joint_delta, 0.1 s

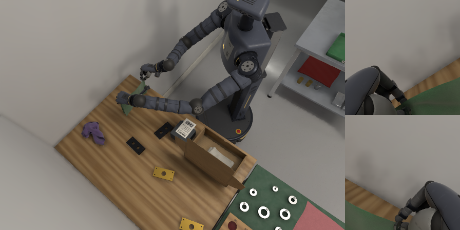R joints 49 3 -55 89 -14 -95 89, 647 -1 169, 46 11 -88, 75 -59 31, 0, tips 13 39 125, 17 52 126, 6 45 64, -10 42 56, -22 41 51. L joints 62 17 -34 50 65 -53 -34, 777 143 169, 27 -17 -95, -72 63 -31, 0, tips 15 -39 123, 17 -53 124, 7 -45 63, -10 -43 56, -22 -42 51. Torso joints 721. Base. Camera 530 896 1386, -2 -45 -89, -99 15 -5

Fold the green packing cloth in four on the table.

R482496489493484511516500t503512496i501490497m500500500r500500500l501500500 L479505504506504512488500t501487495i502512495m500500500r500500500l500500500 B500500500
